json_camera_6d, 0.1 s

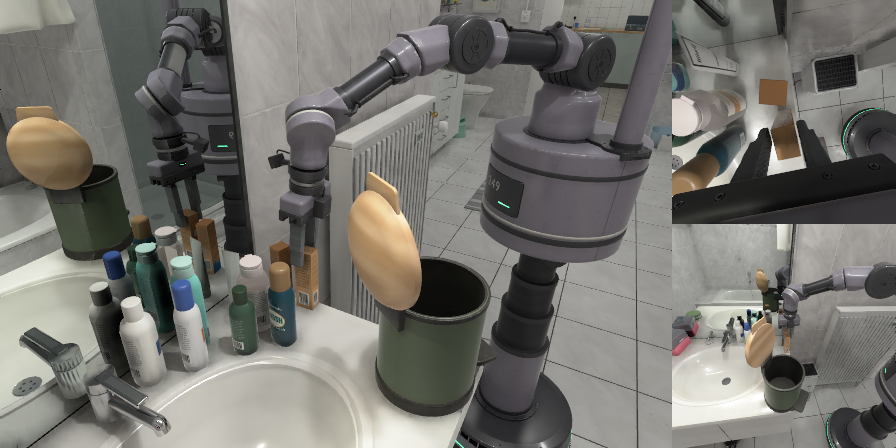R -64 59 877, -8 86 51, 45 -42 79, 36. Camera 586, 0 -88 -47
{"arm": {"position": [-0.064, 0.059, 0.877], "rotation": [-0.887, -0.293, 0.356, 0.454, -0.420, 0.786], "gripper": 0.036}}

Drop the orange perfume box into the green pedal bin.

{"arm": {"position": [-0.064, 0.059, 0.877], "rotation": [-0.887, -0.294, 0.355, 0.454, -0.419, 0.787], "gripper": 0.021}}
